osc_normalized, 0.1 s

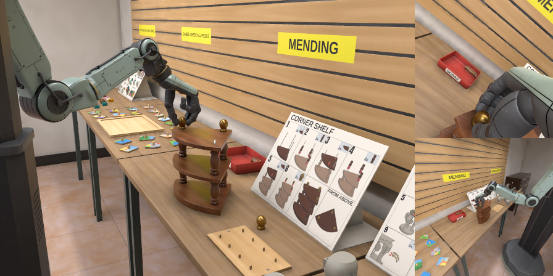R 438 -479 248, 0 0 -100, 24 -97 0, 19, tips 19 37 148, 30 74 149, 8 75 150, -13 52 67. Base. Camera -854 -305 576, 94 -19 -29, -20 -98 0

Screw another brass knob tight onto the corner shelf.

[-0.003, 0.002, -0.001, -0.005, -0.004, -0.060, 0.93, 0.000, 0.000, 0.000, 0.000, 0.000, 0.000, 0.000, 0.000, 0.000, 0.000, 0.000, 0.000, 0.000, 0.000, 0.000]
